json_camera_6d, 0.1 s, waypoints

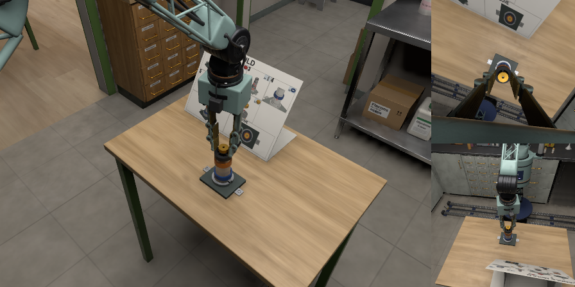R 24 5 1046, 0 72 70, 89 32 -33, 45. Camera 897, 0 -72 -69
{"arm": {"position": [0.024, 0.005, 1.046], "rotation": [0.461, -0.619, 0.636, 0.887, 0.323, -0.329], "gripper": 0.045}}

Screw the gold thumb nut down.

{"arm": {"position": [0.024, 0.005, 1.046], "rotation": [0.250, -0.676, 0.693, 0.968, 0.177, -0.176], "gripper": 0.045}}
